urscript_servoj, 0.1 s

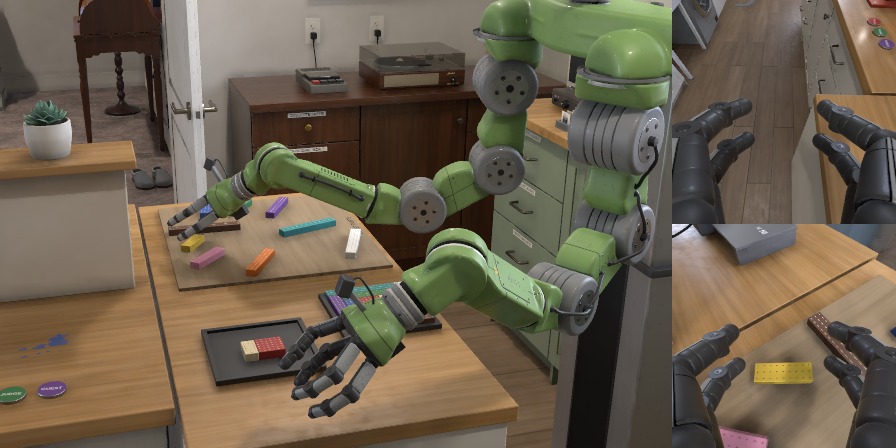R joints 15 2 46 65 2 -71 129, 688 -428 966, 68 -45 -57, -55 -83 0, 80, tips 18 -48 146, 18 48 147, -18 48 147, -18 -48 147. L joints 30 -10 62 72 51 -89 91, 632 398 1037, 82 0 -58, 0 -100 0, 58, tips 18 37 147, 18 -37 147, -18 -37 147, -18 38 147. Torso joints 694. Base. Camera 855 1367 1641, -25 -90 -36, -96 27 0
servoj([0.2637, 0.0314, 0.8047, 1.1316, 0.0380, -1.2339, 2.2549]) # right
rq_move(94) # right
set_thumb([0.018, -0.048, 0.146]) # right
set_index([0.018, 0.048, 0.147]) # right
set_middle([-0.018, 0.048, 0.147]) # right
set_ring([-0.018, -0.048, 0.147]) # right
servoj([0.5260, -0.1752, 1.0885, 1.2567, 0.8946, -1.5538, 1.5843]) # left
rq_move(137) # left
set_thumb([0.018, 0.037, 0.147]) # left
set_index([0.018, -0.037, 0.147]) # left
set_middle([-0.018, -0.037, 0.147]) # left
set_ring([-0.018, 0.038, 0.147]) # left
set_torso([0.694])
set_base([0.000, 0.000, 0.0000])

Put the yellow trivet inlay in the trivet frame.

servoj([0.2625, 0.0311, 0.8004, 1.1300, 0.0339, -1.2270, 2.2559]) # right
rq_move(93) # right
rq_move(138) # left
set_middle([-0.018, -0.036, 0.146]) # left
set_base([0.000, 0.000, -0.0001])
